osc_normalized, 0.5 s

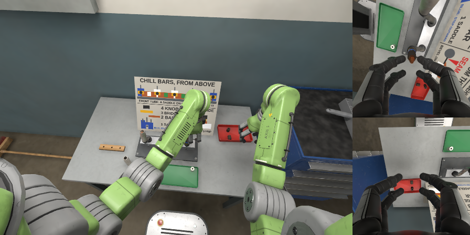R 464 -284 1042, 0 0 -100, -1 100 0, 35, tips 18 -26 146, 18 26 146, -18 26 146, -18 -25 146. L 481 -36 981, -1 0 -100, 97 26 -1, 23, tips 19 20 147, 18 -20 147, -18 -20 147, -18 19 147. Base. Head 5 55. Camera 105 5 1667, 57 5 -82, 9 -100 0

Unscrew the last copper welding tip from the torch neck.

[0.000, 0.000, 0.000, 0.000, 0.000, 0.000, 0.43, 0.000, 0.000, 0.000, 0.000, 0.000, 0.000, 0.000, 0.000, 0.000, 0.000, 0.000, 0.000, -0.040, -0.001, 0.004, 0.003, -0.003, -0.570, 0.63, 0.000, 0.000, 0.000, 0.000, 0.000, 0.000, 0.000, 0.000, 0.000, 0.000, 0.000, 0.000, 0.000, 0.000, 0.000, 0.000, 0.000]
